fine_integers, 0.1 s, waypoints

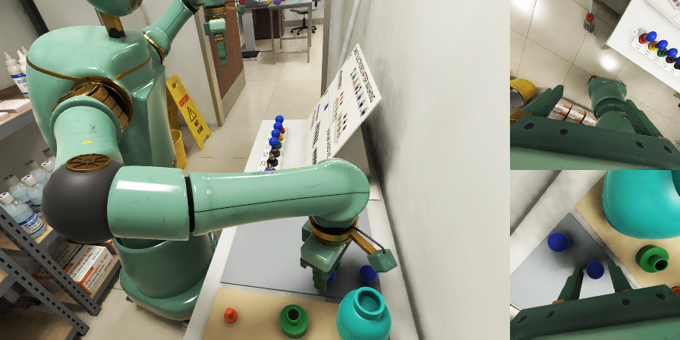R 520 -495 31, 1 -1 -100, -71 -70 0, 45. L 374 227 249, 0 0 -100, 0 -100 0, 110. Camera 410 -754 489, 2 79 -61, 99 -10 -11
52023,-49496,3125,28969,-12072,128,4451,37425,22656,24907,-31413,-14,25,11000

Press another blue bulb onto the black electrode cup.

52038,-49547,2946,28977,-12085,157,4452,37407,22687,24906,-31413,-14,25,11000
